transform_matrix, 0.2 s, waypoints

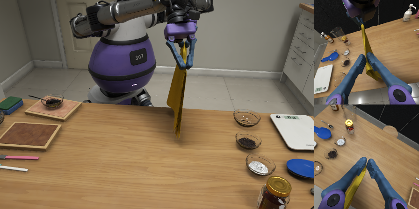R 766 -281 1066, 57 -27 -77, -45 -89 -3, 2. L 630 -146 1070, 61 -61 -51, -71 -71 0, 3. Camera 1231 -802 1356, -64 56 -53, 65 76 2
right matrix: 0.682 -0.454 0.574 0.766 -0.366 -0.891 -0.270 -0.281 0.634 -0.026 -0.773 1.066; gripper: 0.002
left matrix: 0.359 -0.707 0.609 0.630 -0.364 -0.707 -0.607 -0.146 0.859 -0.003 -0.511 1.070; gripper: 0.003

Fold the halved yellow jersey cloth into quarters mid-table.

right matrix: 0.663 -0.331 0.671 0.791 -0.248 -0.943 -0.220 -0.254 0.706 -0.021 -0.708 1.062; gripper: 0.005
left matrix: 0.391 -0.708 0.589 0.653 -0.396 -0.707 -0.586 -0.118 0.831 -0.004 -0.556 1.065; gripper: 0.005
